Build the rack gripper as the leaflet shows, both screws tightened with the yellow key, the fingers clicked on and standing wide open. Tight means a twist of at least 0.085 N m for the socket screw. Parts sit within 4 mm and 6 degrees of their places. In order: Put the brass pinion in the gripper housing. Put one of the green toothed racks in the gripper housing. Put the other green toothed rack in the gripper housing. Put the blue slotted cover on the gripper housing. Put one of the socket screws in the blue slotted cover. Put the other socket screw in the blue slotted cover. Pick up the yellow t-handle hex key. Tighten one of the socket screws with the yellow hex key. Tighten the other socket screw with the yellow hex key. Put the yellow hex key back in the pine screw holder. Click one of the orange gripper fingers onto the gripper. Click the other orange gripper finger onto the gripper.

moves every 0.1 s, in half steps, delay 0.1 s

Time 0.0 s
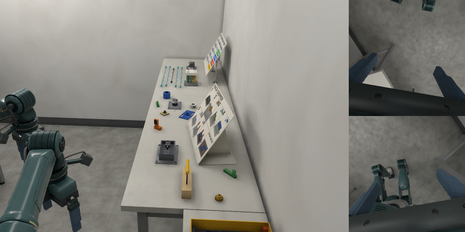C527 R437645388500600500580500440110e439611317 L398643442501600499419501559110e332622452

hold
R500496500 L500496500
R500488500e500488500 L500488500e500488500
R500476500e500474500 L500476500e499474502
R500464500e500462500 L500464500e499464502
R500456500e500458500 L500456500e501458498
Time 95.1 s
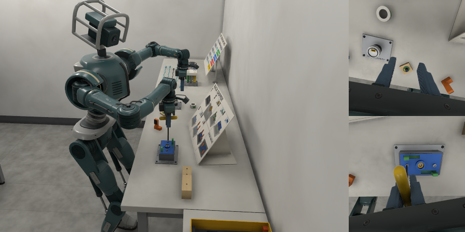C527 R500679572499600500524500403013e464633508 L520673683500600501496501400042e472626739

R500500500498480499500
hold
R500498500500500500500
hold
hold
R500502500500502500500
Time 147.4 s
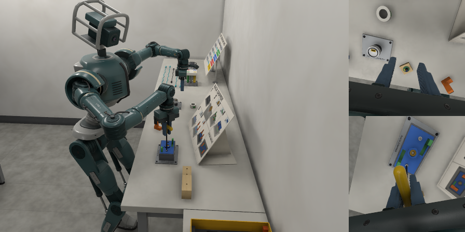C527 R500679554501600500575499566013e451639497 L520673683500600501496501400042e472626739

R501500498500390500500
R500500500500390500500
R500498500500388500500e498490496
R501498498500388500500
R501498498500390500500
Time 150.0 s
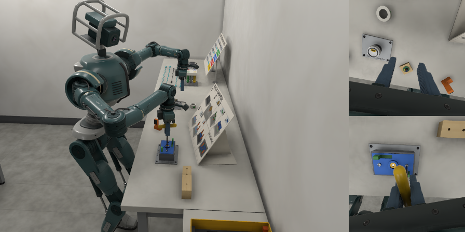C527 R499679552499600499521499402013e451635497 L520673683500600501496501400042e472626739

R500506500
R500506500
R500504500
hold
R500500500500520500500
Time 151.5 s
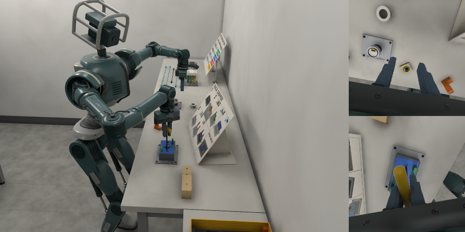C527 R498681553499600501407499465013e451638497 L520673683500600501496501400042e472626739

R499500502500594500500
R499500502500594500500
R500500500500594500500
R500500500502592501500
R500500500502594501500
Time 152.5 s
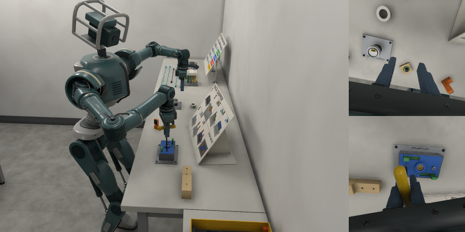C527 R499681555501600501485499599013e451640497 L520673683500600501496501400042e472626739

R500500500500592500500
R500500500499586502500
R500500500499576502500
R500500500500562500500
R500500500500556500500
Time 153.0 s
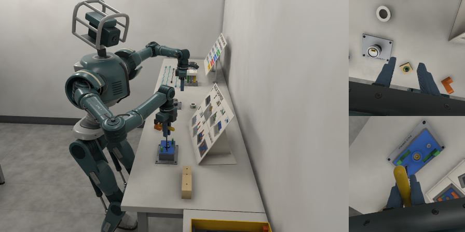C527 R500681554502600500562499578013e451642498 L520673683500600501496501400042e472626739

R500500500500558500500
R500500500500560500500
R498500499500560500500
R498500499500560500500
R500500500499560502500
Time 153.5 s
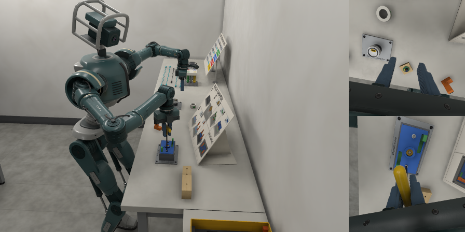C527 R500681553502600499594498534013e451643498 L520673683500600501496501400042e472626739

R500500500501560503500
R500500500502560501500
R500500500500496500500
hold
hold
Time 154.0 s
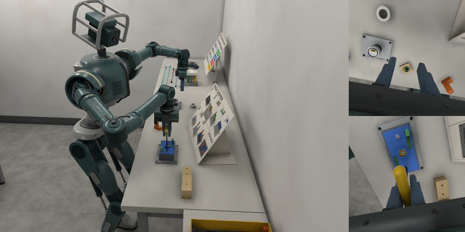C527 R500681553501600499600499497013e451644499 L520673683500600501496501400042e472626739

hold
hold
R500494500
R500488500e500482496
R500480500500498500500e502466494
R502474497500494500500e500460493
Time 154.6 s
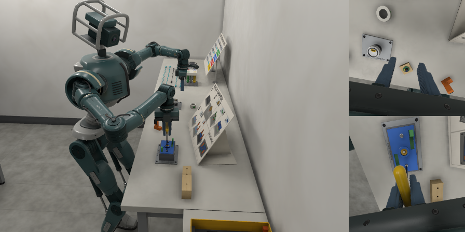C527 R500679553501600498600499502013e452642498 L520673683500600501496501400042e472626739

R508472484500474500500e493456489
R514474466500448500500
R518480452500428500500
R519488444500416500500
R521494440500408500500
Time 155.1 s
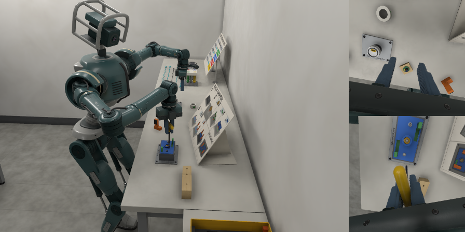C527 R504673545501600499590499544013e449634495 L520673683500600501496501400042e472626739

R522498438500406500500
R522500436500406500500
R523500434500406500500
R523500434500406500500
R522500436498406499500
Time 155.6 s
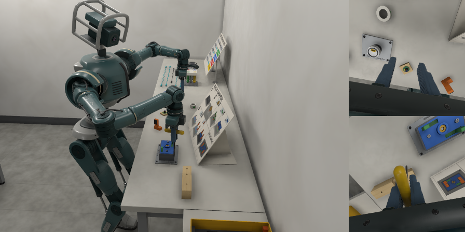C527 R509672529501600501523499597013e444633492 L520673683500600501496501400042e472626739

R524498437498406499500
R524498437500406500500
R524498437500406500500
R525498435498406499500
R525498438498406499500
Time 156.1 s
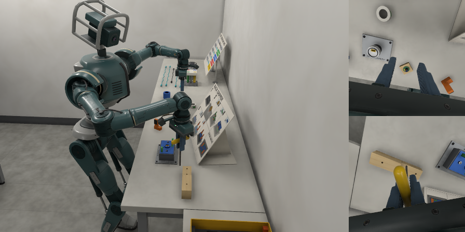C527 R515672511500600502439499579013e443632492 L520673683500600501496501400042e472626739

R525502438498406499500
R524510444498416499500
R518516452498428499500
R511524467500448500500
R505530482500470500500
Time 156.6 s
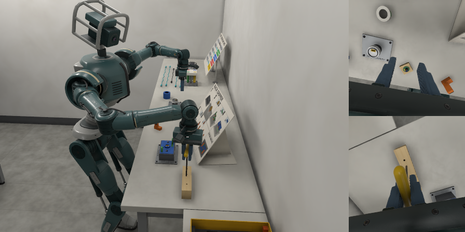C527 R520675496500600501401499515013e446631493 L520673683500600501496501400042e472626739

R503528492498486499500
R499520497
R499510502
R499504502
hold
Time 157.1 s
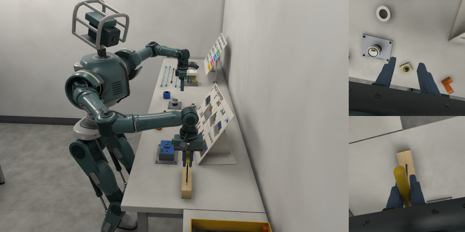C527 R520680494500600500400500505013e446633494 L520673683500600501496501400042e472626739

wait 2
R500502500
R501504498501500503500
R501506498
hold
R500504500
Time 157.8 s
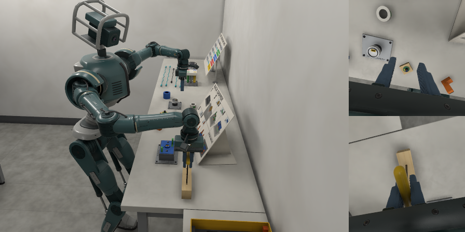C527 R520681494499600500400498505013e447633494 L520673683500600501496501400042e472626739

R500504500
R500506500
R500504500
R500502500
R500504500
R500508500
R500500500
hold
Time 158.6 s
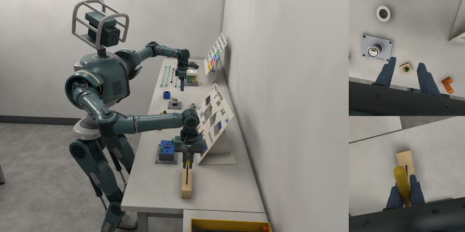C527 R520682494499600500400499505013e447634494 L520673683500600501496501400042e472626739

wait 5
R500502500
R501502498
hold
R500502496
hold
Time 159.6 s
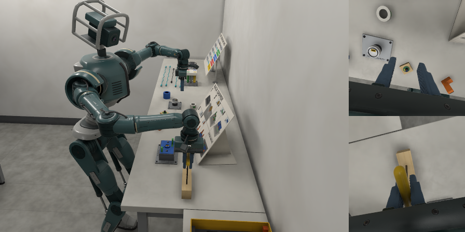C527 R520682494498600501400498505013e447634494 L520673683500600501496501400042e472626739

R501504498
R500502500
R500506500
R500510500
R500510500
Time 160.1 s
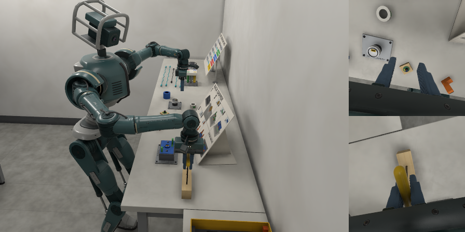C527 R520683494499600501400499505013e447634494 L520673683500600501496501400042e472626739

R500510500
R500510500
R500512500
R500512500
R500510500
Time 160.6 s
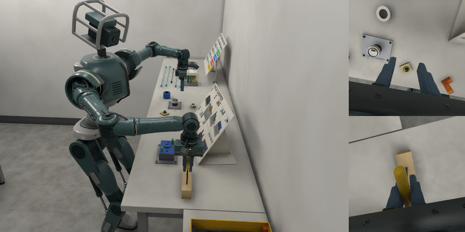C527 R520686494499600500400499505013e447636494 L520673683500600501496501400042e472626739

R500510500
R500510500
R500510500
R500510500
R500510500
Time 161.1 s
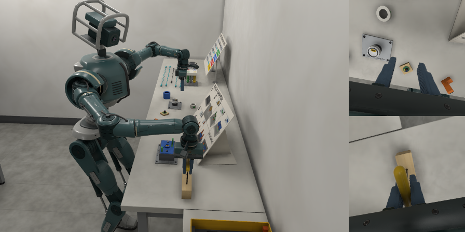C527 R520689494499600500400499505013e447637494 L520673683500600501496501400042e472626739

R500510500
R500510500
R500510500
R500506500
hold
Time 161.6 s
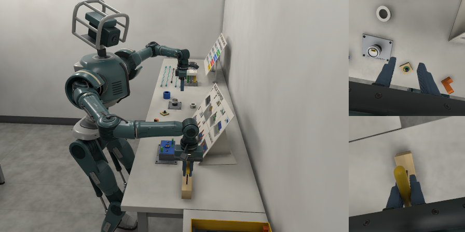C527 R520692494499600500400499505013e447638494 L520673683500600501496501400042e472626739

hold
R500502500500500500523
hold
hold
hold
hold
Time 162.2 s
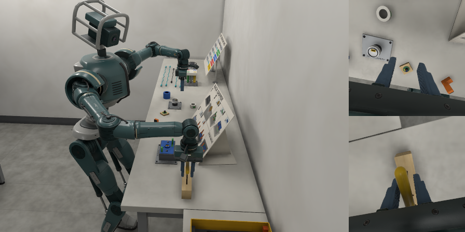C527 R520692494499600500400499505031e447638494 L520673683500600501496501400042e472626739

hold
R500492500
R500480500
R500458500
R502436501
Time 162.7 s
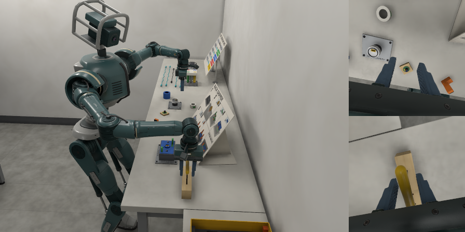C527 R520690494499600500400499505036e447637494 L520673683500600501496501400042e472626739

R500416507
R498400518500502500500
R491414544500506500507
R480452580500512500500
R472494603500514500500
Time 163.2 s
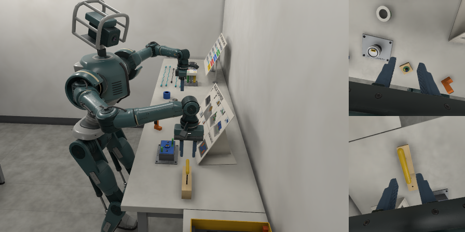C527 R520668499499600500400499507040e448629494 L520673683500600501496501400042e472626739

R469526608502514501500
R468542607502514501500
R468544610502516501500
R467540612500516500500
R464536612500514500500
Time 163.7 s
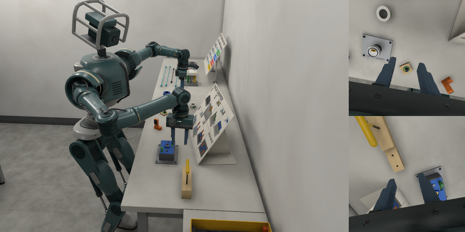C527 R512674528499600500402499521043e447633494 L520673683500600501496501400042e472626739

R466530613502514501500
R467524612502514501500
R467522612500514500500
R467524612501514498500
R469524613503514499500
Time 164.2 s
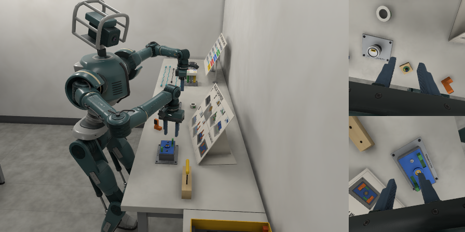C527 R503681559500600500406500534043e456638501 L520673683500600501496501400042e472626739

R469526616502516501500
R469524616500516500500
R469520616500514500500
R466522613500514500500
R463524614501514498500
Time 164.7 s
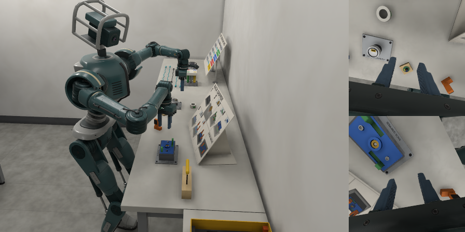C527 R495688591500600500412500547043e471644520 L520673683500600501496501400042e472626739

R464524612501514498500
R465520611502514501500
R472516601502512501500
R478514583501510498500
R482510562501508498500
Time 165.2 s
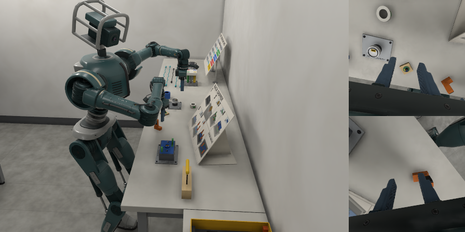C527 R486694621500600500418500558043e479649546 L520673683500600501496501400042e472626739

R487508544500506500500
R493506526
hold
hold
hold
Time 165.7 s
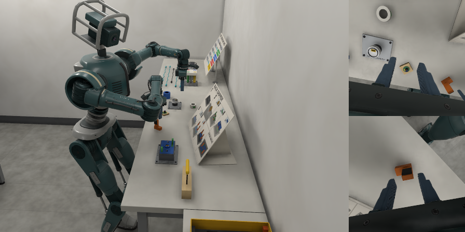C527 R483696632500600500421500562043e480650556 L520673683500600501496501400042e472626739

hold
R500502500
R501512503503504499500
R501524503
R499536502
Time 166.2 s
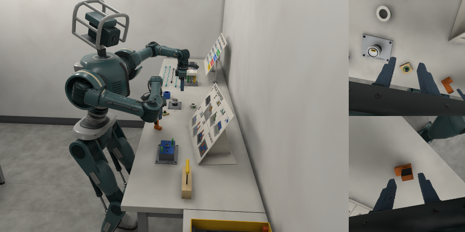C527 R483698632501600501422500563043e480650556 L520673683500600501496501400042e472626739

R500544500500502500500
R500542500
R500534500
R500524500
R500516500500500500460
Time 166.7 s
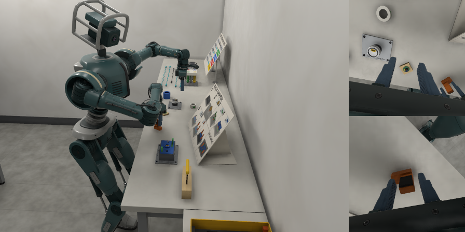C527 R483708632500600501423500564043e479655556 L520673683500600501496501400042e472626739

R500508500500500500460
R500502500500500500460
R500500500500500500468
hold
hold
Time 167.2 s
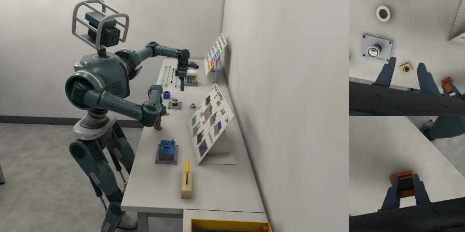C527 R483709632500600501423500564023e478656556 L520673683500600501496501400042e472626739

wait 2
R500486500
R502472497500498500500
R506458483500494500500
R512452463500490500500
R520452439500480500500
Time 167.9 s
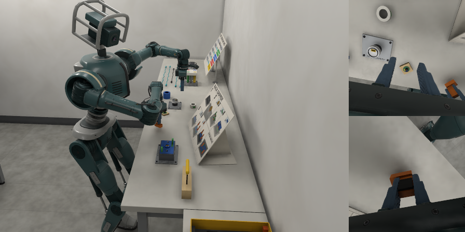C527 R484702629501600501421500561023e479653554 L520673683500600501496501400042e472626739

R526456417500472500500
R529460402499470502500
R530462396499468502500
R531462394500468500500
R533464395500468500500
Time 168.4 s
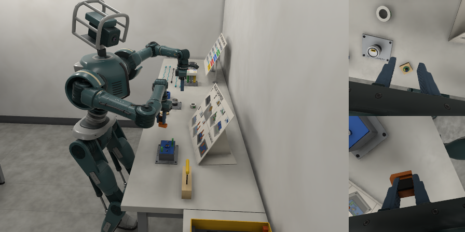C527 R491691604500600502407500538023e477645533 L520673683500600501496501400042e472626739

R533466395499468502500
R533468400497470501500
R529478414498472499500
R521492430500476500500
R513510456500486500500
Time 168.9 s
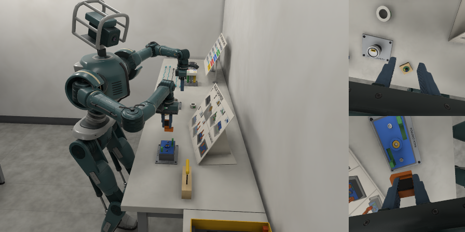C527 R498683578500600501401500511023e466638512 L520673683500600501496501400042e472626739

R506524480500494500500
R502526494
R500520500
R500510500
hold
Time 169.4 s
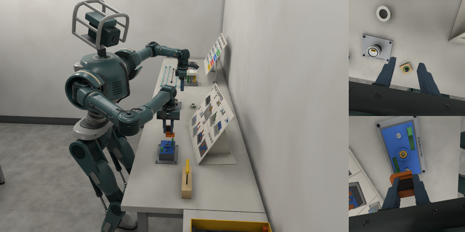C527 R500688574500600502400499506023e463640508 L520673683500600501496501400042e472626739

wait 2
R499502502
R499504502
R499506502
R499508502
R499508502500498500500
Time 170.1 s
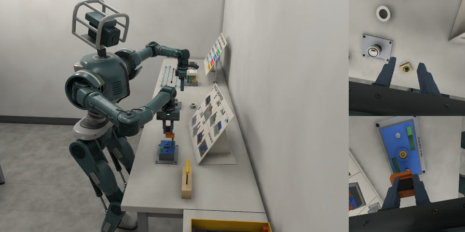C527 R500689574500600502400500506023e463641508 L520673683500600501496501400042e472626739

R499508502
R500508500
R500508500
R500506500
R500506500
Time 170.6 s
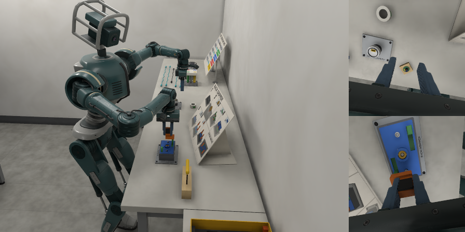C527 R499691574500600502400500505023e463642508 L520673683500600501496501400042e472626739

R500506500
R500506500
R500506500
R500506500
R500506500
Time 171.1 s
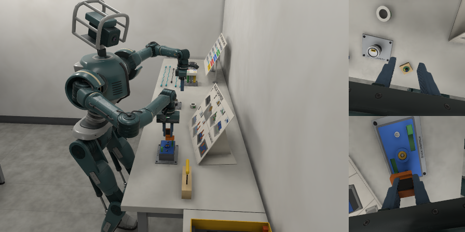C527 R499693574500600502400500505023e462643508 L520673683500600501496501400042e472626739

R501508503
R501508503
R500508500
R500508500
R499508502
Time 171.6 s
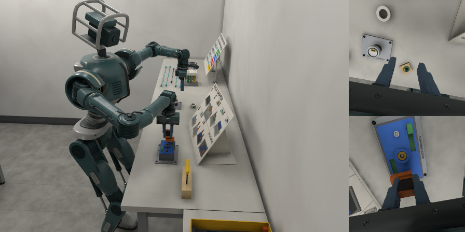C527 R499695574500600501400500505023e462643509 L520673683500600501496501400042e472626739

R499508502
R499506502
R500500500500500500500
hold
hold
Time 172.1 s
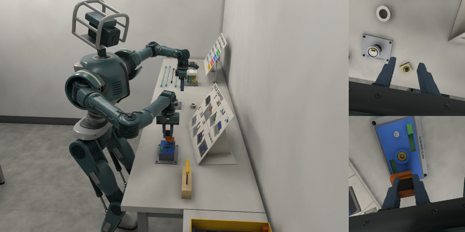C527 R499695574500600500400500505023e463643509 L520673683500600501496501400042e472626739

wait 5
R500498500
hold
hold
R502498501
hold
hold
R500498500
hold
hold
R500498500500500500516 L515504498
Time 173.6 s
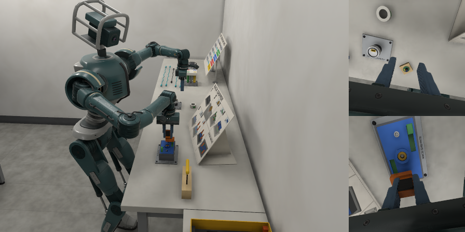C527 R499695574500600501400500505023e463643509 L520673683500600501496501400042e472626739

R500496500 L534506495500502500500
R500482500 L552512493
R498466499 L571518488500504500500
R499444497 L591524484500504500500
R496428488 L605530479499506497500
